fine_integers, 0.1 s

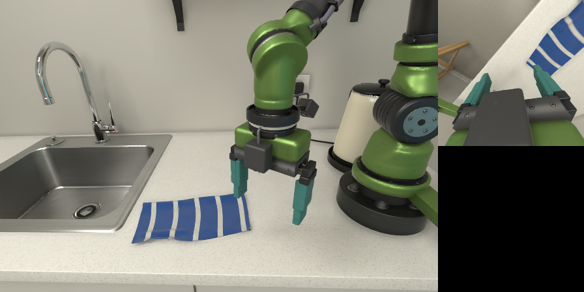R 265 128 124, 0 0 -100, 81 -58 0, 94. Camera 314 435 373, 7 -89 -44, -100 -5 -5
26474,12847,12394,27941,14346,8,9400

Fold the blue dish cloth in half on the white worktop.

done
